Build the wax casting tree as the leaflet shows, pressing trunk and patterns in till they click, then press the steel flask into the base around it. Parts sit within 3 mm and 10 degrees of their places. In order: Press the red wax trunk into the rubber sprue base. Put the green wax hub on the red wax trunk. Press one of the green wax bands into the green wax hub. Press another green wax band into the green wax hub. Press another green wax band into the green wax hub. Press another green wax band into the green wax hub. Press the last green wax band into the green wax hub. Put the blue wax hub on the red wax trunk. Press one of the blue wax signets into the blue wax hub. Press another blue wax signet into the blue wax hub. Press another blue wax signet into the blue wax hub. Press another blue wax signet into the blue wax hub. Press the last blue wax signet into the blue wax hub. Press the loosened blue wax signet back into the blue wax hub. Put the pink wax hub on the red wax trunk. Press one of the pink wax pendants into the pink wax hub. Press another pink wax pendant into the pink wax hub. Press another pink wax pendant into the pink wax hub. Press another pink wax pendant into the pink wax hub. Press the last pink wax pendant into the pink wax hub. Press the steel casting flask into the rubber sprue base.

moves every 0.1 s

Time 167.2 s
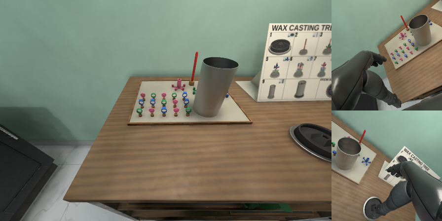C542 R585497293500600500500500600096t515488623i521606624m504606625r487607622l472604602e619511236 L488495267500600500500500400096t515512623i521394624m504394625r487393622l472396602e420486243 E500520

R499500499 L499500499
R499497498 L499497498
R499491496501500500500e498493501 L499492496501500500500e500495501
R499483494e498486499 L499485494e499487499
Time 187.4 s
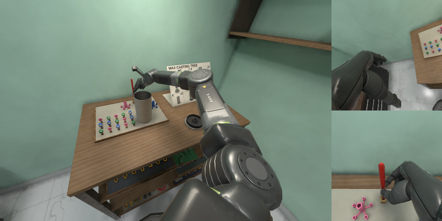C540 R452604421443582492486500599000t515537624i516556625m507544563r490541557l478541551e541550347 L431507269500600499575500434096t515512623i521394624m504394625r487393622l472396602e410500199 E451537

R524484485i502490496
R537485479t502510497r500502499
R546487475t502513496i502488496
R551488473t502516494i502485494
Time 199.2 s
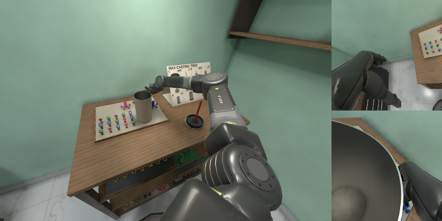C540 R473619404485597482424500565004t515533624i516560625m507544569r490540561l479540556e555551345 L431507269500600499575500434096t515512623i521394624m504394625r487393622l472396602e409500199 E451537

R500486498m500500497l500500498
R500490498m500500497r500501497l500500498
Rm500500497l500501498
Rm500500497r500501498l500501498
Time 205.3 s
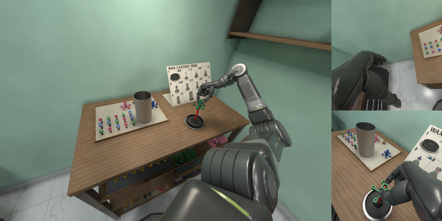C540 R558590377473591468421498562004t516533624i516560625m507545562r490543556l478542551e604580310 L431507269500600499575500434096t515512623i521394624m504394625r487393622l472396602e409501200 E451537

R500529498
R500534498e499511496
R501537498
R500537499
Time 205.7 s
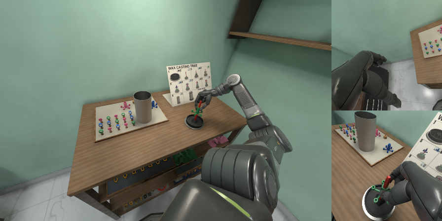C540 R558602377473591468421498562004t516533624i516560625m507545562r490543556l478542551e604584307 L431507269500600499575500434096t515512623i521394624m504394625r487393622l472396602e409501200 E451537

R501534499
R500529499
R500521499500500500500t499516494
R500515499
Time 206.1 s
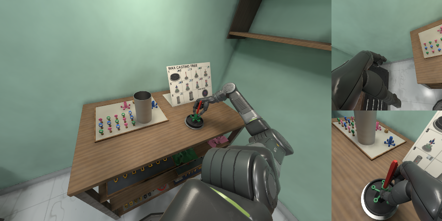C540 R558615377473591468421498562004t516533624i516560625m507545562r490543556l478542551e605587305 L431507269500600499575500434096t515512623i521394624m504394625r487393622l472396602e409501200 E451537

R500507499
hold
R501500499
R501499499
hold
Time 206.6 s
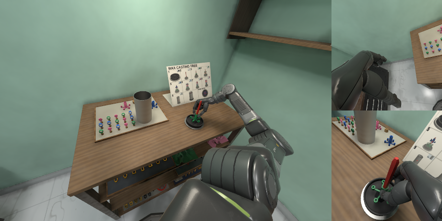C540 R558616377473591468421498562004t516533624i516560625m507545562r490543556l478542551e605587304 L431507269500600499575500434096t515512623i521394624m504394625r487393622l472396602e409501200 E451537

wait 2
Rt499508498i501492498
Rt500499500i500499500
Ri500501500
Rt500499500i500501500
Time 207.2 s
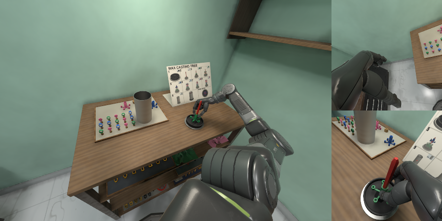C540 R558616377473591468421498562007t517531624i515562625m507545562r490543556l478542551e605587304 L431507269500600499575500434096t515512623i521394624m504394625r487393622l472396602e409501200 E451537

Rt500499500i500502500
Rt500498500i500502500
Rt499493500i500506500m500499504r500498503l500499501
Rt499494500r500499503l501498505
Rt499496500m500499508r500498506l500499504
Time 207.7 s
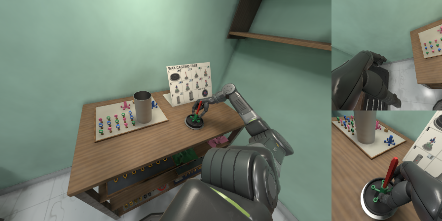C540 R558616377473591468421498562015t516525624i516567625m507544566r490542558l478540553e605587304 L431507269500600499575500434096t515512623i521394624m504394625r487393622l472396602e409501200 E451537

Rm500499507r500500504l500499502
R501494500t500503500i500498500m500500507r500499506l500499505
R504486503t500508499i500492499m500500502r500499503l501499503
R506479507t500502500i500498500m500500502r500499503l501500503e495491514
